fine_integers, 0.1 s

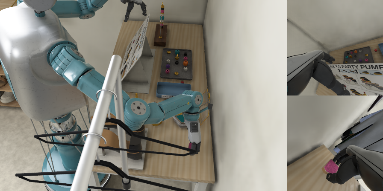R 397 -603 73, 1 0 -100, -55 -84 0, 37, tips 15 20 124, 22 73 126, 4 72 125. L 532 60 345, 0 0 -100, -100 0 0, 96, tips 15 12 123, 21 -106 124, 4 -106 125. Base. Camera -145 -1023 1064, 39 58 -72, 83 -56 0
39738,-60323,7279,-30062,8998,-83,3741,1467,2013,12425,2160,7304,12563,430,7204,12500,53178,5984,34483,-22210,22199,2,9600,1519,1196,12311,2119,-10565,12425,410,-10618,12530,0,0,0

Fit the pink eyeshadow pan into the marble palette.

43115,-56173,7486,-30233,8338,50,2266,1535,3079,12280,2091,6440,12390,430,6940,12479,53242,5982,34442,-22212,22204,-1,9600,1519,1196,12311,2119,-10565,12425,410,-10618,12530,6,0,0
